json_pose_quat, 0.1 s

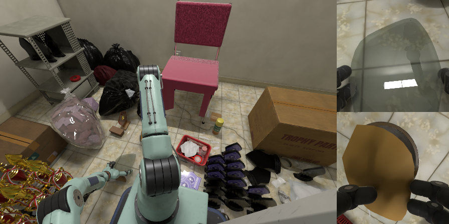R 297 -708 164, -3 13 -99, 46 -88 -13, 43, tips 0 -33 159, 15 32 160, -15 31 160. L 443 -367 28, -1 -59 -81, -100 4 -2, 133, tips 0 83 176, 15 -75 179, -15 -71 178. Camera -10 -76 1095, 17 -65 -74, -97 -26 0
{"right": {"position": [0.297, -0.708, 0.164], "rotation": [0.066, -0.969, -0.239, -0.002], "gripper": 0.043, "thumb": [0.000, -0.033, 0.159], "index": [0.015, 0.032, 0.160], "middle": [-0.015, 0.031, 0.160]}, "left": {"position": [0.443, -0.367, 0.028], "rotation": [0.217, 0.656, -0.687, 0.223], "gripper": 0.133, "thumb": [0.000, 0.083, 0.176], "index": [0.015, -0.075, 0.179], "middle": [-0.015, -0.071, 0.178]}}

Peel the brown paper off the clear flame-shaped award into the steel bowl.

{"right": {"position": [0.298, -0.712, 0.150], "rotation": [0.008, -0.968, -0.249, 0.008], "thumb": [0.000, -0.034, 0.159], "index": [0.015, 0.031, 0.160]}, "left": {"position": [0.441, -0.366, 0.023], "rotation": [0.223, 0.660, -0.685, 0.214], "gripper": 0.119, "thumb": [0.000, 0.047, 0.180], "index": [0.015, -0.051, 0.182], "middle": [-0.015, -0.046, 0.179]}}
